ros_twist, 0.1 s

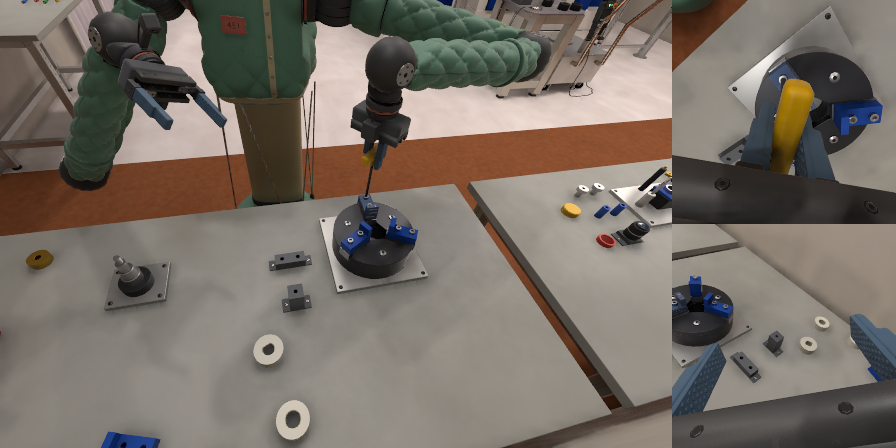R 619 -63 341, 67 65 -36, 74 -52 44, 110. L 590 283 219, 0 1 -100, 69 73 0, 17. Camera 1131 113 648, -64 12 -76, 11 99 6

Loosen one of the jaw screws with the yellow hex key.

right_twist: {linear: {x: 0.000, y: 0.000, z: 0.000}, angular: {x: 0.00, y: 0.00, z: 0.00}}
right_gripper: {position: 0.110}
left_twist: {linear: {x: 0.000, y: 0.005, z: -0.001}, angular: {x: -0.01, y: -0.03, z: 1.28}}
left_gripper: {position: 0.000}
